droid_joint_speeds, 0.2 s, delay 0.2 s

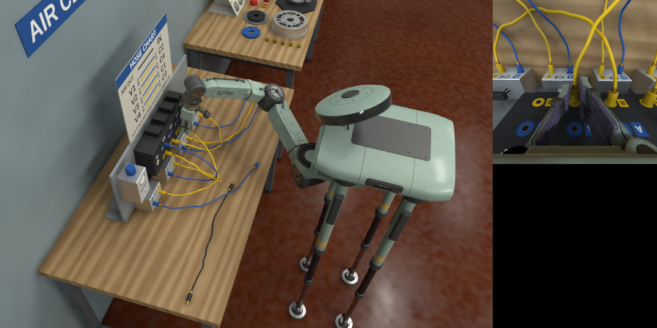R joints 52 108 -66 88 101 -104 40, 767 -43 184, 20 0 -98, -2 100 0, 15. Torso joints 579. Base. Camera 216 1169 1528, 15 -63 -76, -96 -28 4

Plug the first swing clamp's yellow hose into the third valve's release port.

[-0.02, 0.00, -0.01, -0.04, -0.01, 0.00, -0.02, 1.00, 0.000, 0.000, 0.000, 0.00]
